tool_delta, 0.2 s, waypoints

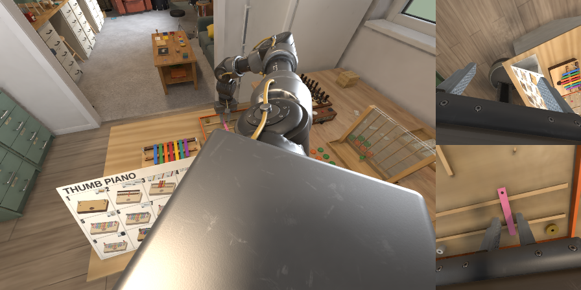R 39 637 674, 0 100 0, -96 0 -27, 28. L -568 220 58, 0 100 0, 41 0 91, 110. Head -66 52. Camera 1469, 0 79 62, 100 0 0

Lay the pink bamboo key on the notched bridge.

R500500500500500498500 E501500
